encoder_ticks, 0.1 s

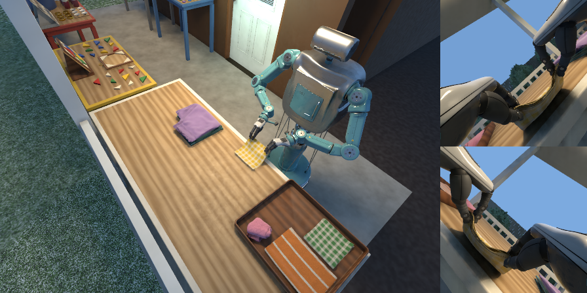R joints 23 35 -64 113 -46 -50 82, 473 -77 870, 64 18 -75, 72 20 66, 0, tips 15 37 126, 20 51 126, 3 51 126. L joints 28 33 -71 111 -47 -54 85, 474 56 870, 64 -18 -75, -72 20 -67, 0, tips 15 -37 126, 22 -51 126, 4 -51 126. Torso joints 329. Base. Camera 1270 560 1970, -41 -49 -77, -80 60 4
2309,2445,1318,3338,1522,1479,2981,0,15,37,126,20,51,126,3,51,126,2369,2422,1241,3316,1515,1429,3017,0,15,-37,126,22,-51,126,4,-51,126,329,0,0,2048

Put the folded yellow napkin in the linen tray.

2378,2454,1319,3389,1666,1430,2893,0,17,59,118,20,38,121,4,44,122,2424,2430,1260,3370,1654,1394,2920,0,17,-60,117,20,-37,120,5,-44,122,329,0,0,2048
